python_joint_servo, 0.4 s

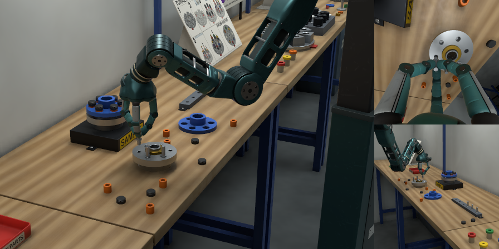R joints -60 27 98 -34 -99 -135, 359 366 100, 0 -1 -100, -100 -4 0, 4, tips 0 -12 152, 8 4 152, -9 5 152. Torso joints 725. Base. Camera -645 1514 760, 55 -74 -39, -80 -60 1
arm.servo_j([-1.049, 0.469, 1.710, -0.586, -1.735, -2.362])
arm.gripper.move(0.004)
arm.move_thumb(0.000, -0.012, 0.152)
arm.move_index(0.008, 0.004, 0.152)
arm.move_middle(-0.009, 0.005, 0.152)
torso.move(0.725)
base.move(0.000, 0.000, 0.000)

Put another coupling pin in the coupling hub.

arm.servo_j([-1.055, 0.452, 1.681, -0.575, -1.688, -2.338])
arm.gripper.move(0.000)
arm.move_thumb(0.000, 0.000, 0.146)
arm.move_index(-0.006, -0.005, 0.142)
arm.move_middle(0.006, -0.006, 0.142)
